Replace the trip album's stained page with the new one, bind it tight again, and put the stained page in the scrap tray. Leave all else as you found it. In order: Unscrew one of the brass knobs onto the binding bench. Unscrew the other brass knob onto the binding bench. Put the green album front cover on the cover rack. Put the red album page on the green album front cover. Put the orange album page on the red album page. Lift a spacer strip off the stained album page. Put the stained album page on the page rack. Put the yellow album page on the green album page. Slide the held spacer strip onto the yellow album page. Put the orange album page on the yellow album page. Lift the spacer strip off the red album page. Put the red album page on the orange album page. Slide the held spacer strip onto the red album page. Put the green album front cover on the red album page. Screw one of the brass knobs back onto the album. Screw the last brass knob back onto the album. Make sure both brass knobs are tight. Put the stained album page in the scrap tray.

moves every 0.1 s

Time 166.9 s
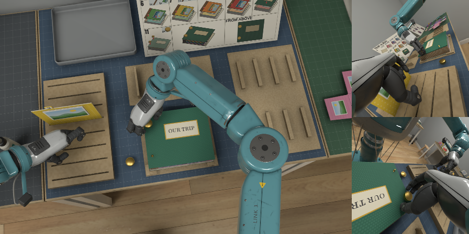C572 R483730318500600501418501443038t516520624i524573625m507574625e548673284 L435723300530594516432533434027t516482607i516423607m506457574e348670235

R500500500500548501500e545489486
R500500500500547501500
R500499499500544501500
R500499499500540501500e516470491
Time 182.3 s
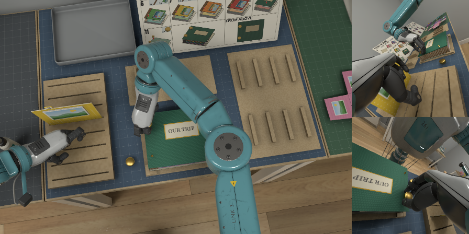C572 R483729318499600500463499407014t516532624i524561626m505561625e528674286 L435724300530594516432532434027t516482607i516423607m506457574e348669235

Rt499511496i498493497m500495498
Rt500501500i500499500m500499500
Rt500499500i500501500m500501500
Rt500499500i500501500m500502500
Rt500499500i500502500m500502500
Rt500498500i500502500m500503500
Rt500492500i500510500m500509500
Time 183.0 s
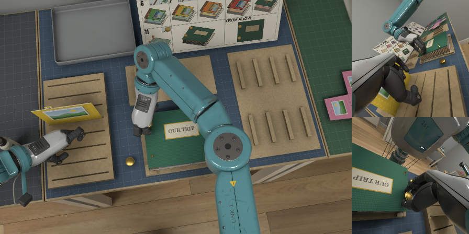C572 R483729318499600500463500407020t516529624i525564626m505564625e528674286 L435724300530594516432533434027t516482607i516423607m506457574e348669235

Rt499491500i499512499m501511500
Ri499508499m501507500
Rt499497500i499502499m501502500
Ri500499500
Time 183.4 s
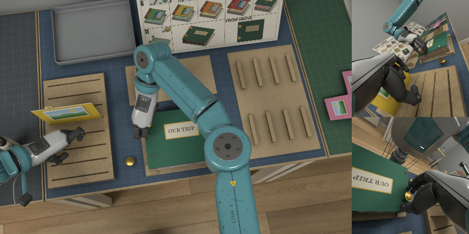C572 R483729318499600500463500407038t515520624i524574625m506574625e528674286 L435724300530594516432533434027t516482607i516423607m506457574e348669235

hold
R500500500500504500500
R500500500500514500500
R500500500500525500500
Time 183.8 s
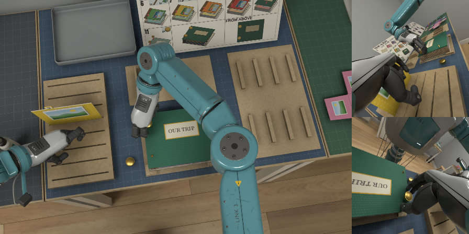C572 R483729318500600500450500413038t515520624i524573625m506573625e531674286 L435724300530594516432533434027t516482607i516423607m506457574e348669235

R501500500500537500500e547497497
R501500500500544500500
R501499499500547501500
R500499499500548501500e549490487
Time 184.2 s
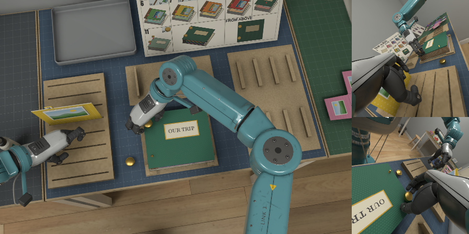C572 R483730318501600501412501452038t515520624i524573625m506573625e551673283 L435724300530594516432533434027t516482607i516423607m506457574e348669235

R501499500500548501500
R501499500500546501500
R500499500501541501500e520473490
R499500499501538501500
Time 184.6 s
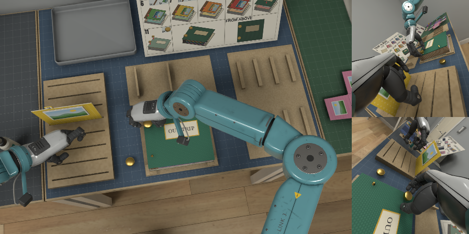C572 R484729318501600501403501523038t515520624i524573625m506573625e565664278 L436724300530594516432533434027t516482607i516423607m506457574e348670235

R499500499500535501500
R499499499499532501500
R500499499499531500500e496488499
R500500499500533500500
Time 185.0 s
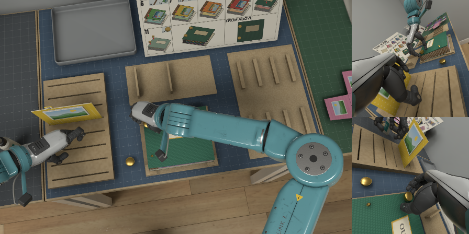C572 R483729317501600500424501565038t515520624i524573625m506573625e564654277 L435723301530594516432533434027t516482607i516423607m506457574e348670235

R499500500500537500500
R499500501501541501500
R499499501501545501500e478502510
R499498501501547500500
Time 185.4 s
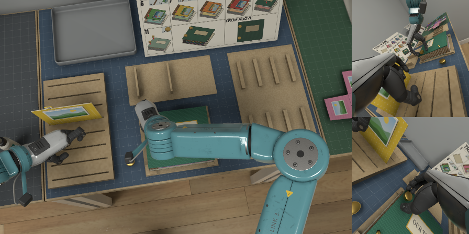C572 R483729317500600500475500597038t515520624i524573625m506573625e559656280 L435724300530594516432532434027t516482607i516423607m506457574e348670235

R499498501500547500500
R500499500500548500500e459502510
R500500500500548499500
R499500500500544499500
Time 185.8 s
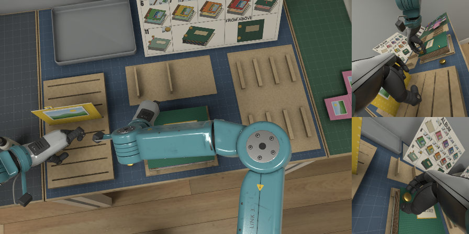C572 R483728317500600501542499591038t515520624i524573625m506573625e543657284 L435723300530594516432533434027t516482607i516423607m506457574e348669235

R499501499500535500500e469506504
R500501499500524500500
R500500500500512499500
R500500500
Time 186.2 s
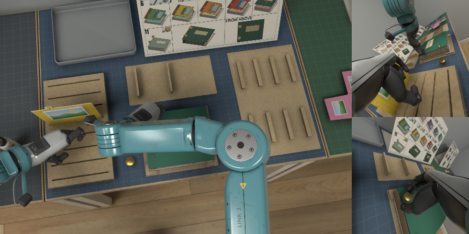C572 R482729317501600500567499574038t515520624i524573625m506573625e534659285 L435724300530594516432533434027t516482607i516423607m506457574e348669235

hold
hold
Rt500504500i500496500m500496500
Rt500505500
Ri500496500m500496500
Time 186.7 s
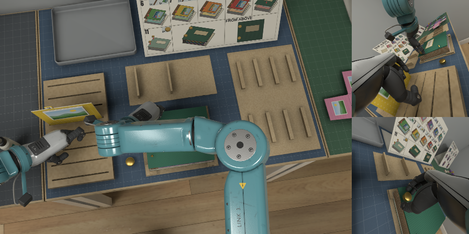C572 R483729317501600500567499574031t515524624i524570625m506570625e534659285 L435724300530594516432533434027t516482607i516423607m506457574e348669235

Rt500504500i500496500m500496500
Rt500504500i500496500m500496500
Ri500496500m500496500
Rt500504500i500496500m500496500
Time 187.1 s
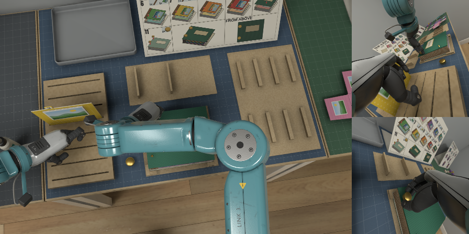C572 R483729317501600500567499574022t515528624i524565625m506565625e534659285 L435724300530594516432533434027t516482607i516423607m506457574e348669235

Rt500504500i500496500m500496500
Rt500501500i500496500m500496500
Rt500501500i499499500m500499500
Rt501511497i499496498m500496498
Rt502520493i498492497m500492496
Rt502524492i498490497m499490496
Rt502522492
Ri499489497m499490496
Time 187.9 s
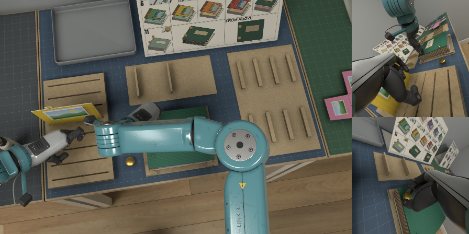C572 R482729317501600500567499574016t516531624i524562625m505562625e534659285 L435724300530594516432533434027t516482607i516423607m506457574e348669235

Rt501520493i499490497
Rt500514496i499493498m500493497
R500500500500499500500
R500500500500492500500
R500500500500482500500
R501500500499470500500
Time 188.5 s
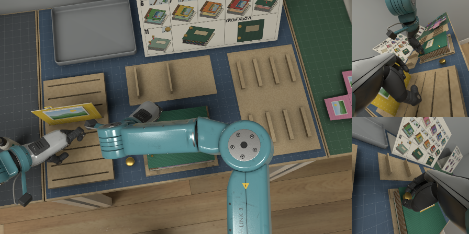C572 R482729317501600501557499582017t515531624i524562625m506562625e536658285 L435724300530594516432533434027t516482607i516423607m506457574e348669235

R501500500499460500500e535492495
R501500500500454501500t500517494i499492497
R501500500500452501500t501519494i499491497m500492497e542495490
R501500501500452500500t501521493i499490497m500491497
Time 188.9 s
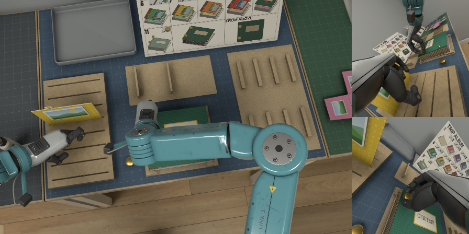C572 R483729317501600501497499600016t515531624i524562625m506562625e552656282 L435723300530594516432533434027t516482607i516423607m506457574e348670235

R501500501500453500500t501522492m500490496
R501500500499453500500e527497488
R501501500499454500500e516490491
R501501500500459500500
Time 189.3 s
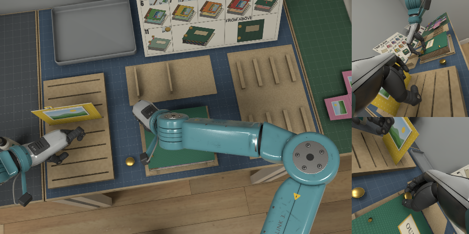C572 R483729317501600501434501575016t515531624i524562625m506562625e563654277 L436723300530594516432533434027t516482607i516423607m506457574e348670235

R500501501500466501500
R500500502500470501500
R500500502500469500500e505530502
R500501502499465500500e502543504
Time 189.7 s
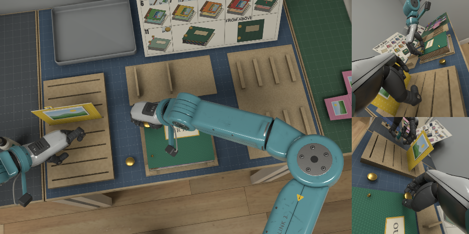C572 R483729318501600502407500536015t515531624i524561625m506562625e565659277 L435723300530594516432533434027t516482607i516423607m506457574e348670235

R501501501499462500500
R500501501499458500500
R500500501499454500500
R500501501499453501500
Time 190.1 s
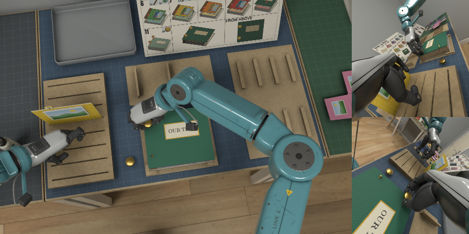C572 R483729318500600501403501476015t515532624i525561625m506563625e559671281 L435724300530594516432533434027t516482607i516423607m506457574e348669235

R500501501499452500500
R500501501500452499500e446502512
R499501500500454499500
R499501500500462499500e451496504
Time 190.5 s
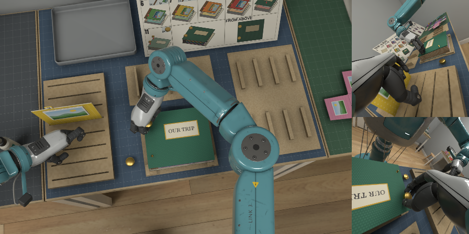C572 R483729318499600501440500420015t515532624i525561625m506563625e538674286 L435724300530594516432533434027t516482607i516423607m506457574e348669235

R499501500499472500500
R499500500500485499500
R499501500500495499500
hold
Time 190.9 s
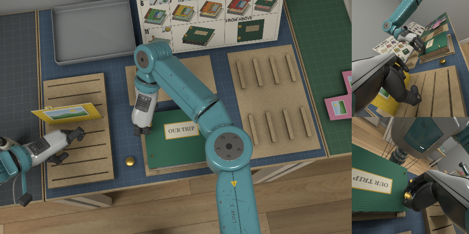C572 R483729318499600500463500407015t515532624i525561625m506563625e528673286 L435724300530594516432533434027t516482607i516423607m506457574e348669235

Rt501518494
Rt501520493i497490496m500489495
R500500500
R500499500
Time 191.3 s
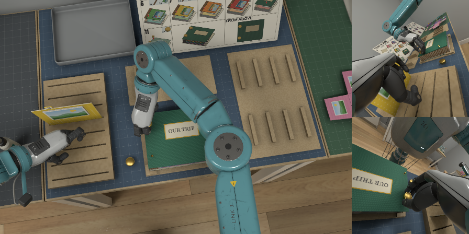C572 R483729318499600500463500407015t515532624i524561625m506563625e528673286 L435724300530594516432533434027t516482607i516423607m506457574e348669235

R499498501
R499497501t500514496i499493498m500492497
hold
Rt500517494i499491497m499491496
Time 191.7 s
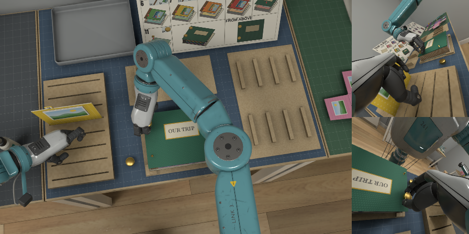C572 R483728318499600500463500407016t515531624i524562625m507563625e528673286 L435724300530594516432533434027t516482607i516423607m506457574e348669235

Rt501515495i499493497
Rt501517494i499492497
Rt501519493i498491497m500489495
Rt502521493
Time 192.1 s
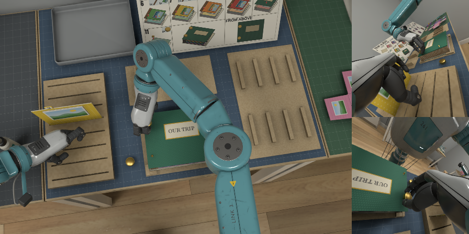C572 R483728319499600500463500407015t515532624i524561624m506563625e528673286 L435724300530594516432533434027t516482607i516423607m506457574e348669235

R500499500t501513496i499494499m500492497
R501496500500502500500
R501492499500504500500i499494498
R501490499500508500500t501514496
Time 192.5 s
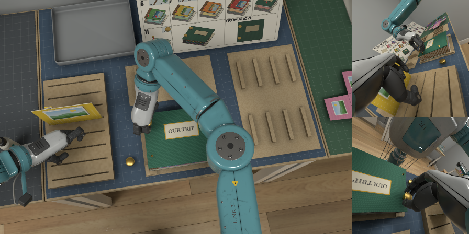C572 R483726318500600500460500408016t515531624i524561625m506563625e529672286 L435724301530594516432533434027t516482607i516423607m506457574e348669235

R500491499500513500500
R500494499499517500500
R499496499500519501500e523496499
R498498499500519501500
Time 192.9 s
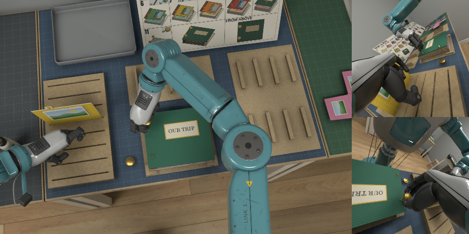C572 R483723318500600500440500420016t515531624i524561625m506563625e538670286 L435724301530594516432533434027t516482607i516423607m506457574e348669235

R498498499500519500500
R498499499500519500500
R498498500500520500500
R497498499500520501500e521495497
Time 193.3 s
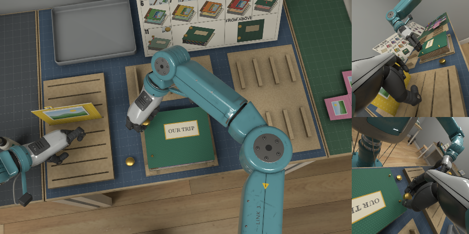C572 R482723318500600500420500440016t515531624i524561625m506563625e547670284 L435724300530594516432533434027t516482607i516423607m506457574e348669235

R496499498500519501500
R496499498500519500500m499491496
R496499499500519500500t502516495i499494498
R495499499500519501500t502514495m500492496
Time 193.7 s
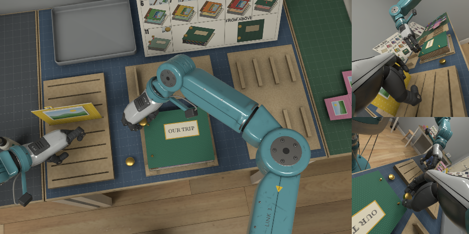C572 R480722317500600501406500465016t515531624i524561625m506563625e555668282 L435723300530594516432533434027t516482607i516423607m506457574e348669235

R494499498500520501500t502514496
R495499498500520500500e512490495
R496499498500519500500t501516495m499491497
R496500499500519500500t502519494i498492498m499490496
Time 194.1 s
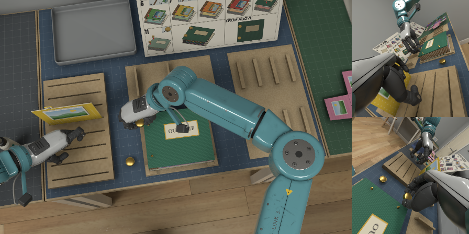C572 R478722316500600501400500494016t515531624i524561625m506562624e559664280 L435723300530594516432533434027t516482607i516423607m506457574e348669235

R495501499500519500500t502521493i498491497m499489496
R494500499500520501500m500489495e503485497
R493500498500520501500
R493501497500519500500
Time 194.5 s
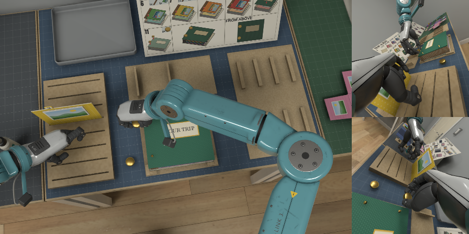C572 R476722316500600501403499523015t515531624i524561625m506562625e561658279 L435723300530594516432533434027t516482607i516423607m506457574e348669235

R493502497500519500500
R492502497500520500500e490478499
R491502496500520500500
R492502496500520500500
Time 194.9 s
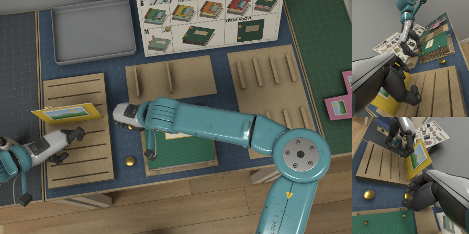C572 R472723314500600501413500549015t515531624i524561625m506562625e557650279 L435723300530594516432533434027t516482607i516423607m506457574e348669235

R493504497500520501500
R493504499500520501500
R494504498500520500500e488499504
R495504498500520500500
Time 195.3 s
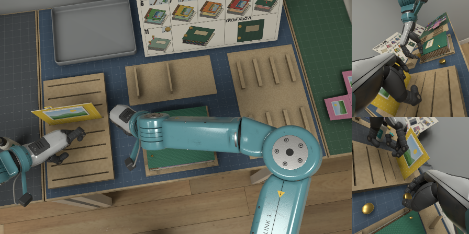C572 R470725313500600501430499572015t515531624i524561625m506562625e552649280 L436723300530594516432533434027t516482607i516423607m506457574e348669235

R496506499500520500500
R497504499500519500500
R498507499500519500500t501516495i499494498m499491496
R499511501500520500500t501514496m500492497
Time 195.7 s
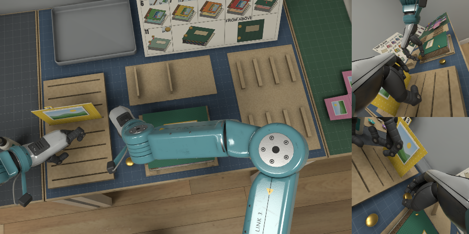C572 R468727313500600501454500589015t515531624i524561625m506562625e547651282 L435723300530594516432533434027t516482607i516423607m506457574e348670235

R499514501500520500500e482507504
R499515499500519500500m500492497
R499516499500517500500t501515495
R500519500500511500500t501514496i499495499
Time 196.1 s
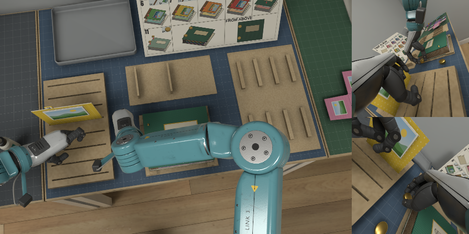C572 R468734312500600500480500598016t515531624i524561625m506562625e540655284 L435724300530594516432532434027t516482607i516423607m506457574e348669235

R500516501500505500500
R500512499500502500500i499495498
R501508499500501500500
R501505500
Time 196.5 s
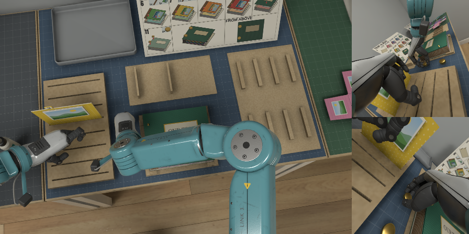C572 R468739312500600500485500599016t515531624i524561625m506562625e538659285 L435724300530594516432533434027t516482607i516423607m506457574e348669235

hold
hold
R500500500
R500502500
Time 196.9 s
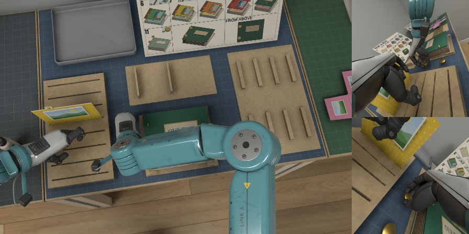C572 R468740313500600500485500599016t515531624i524561625m506562625e538659285 L435724300530594516432533434027t516482607i516423607m506457574e348669235

R500503500
R500503499
hold
hold
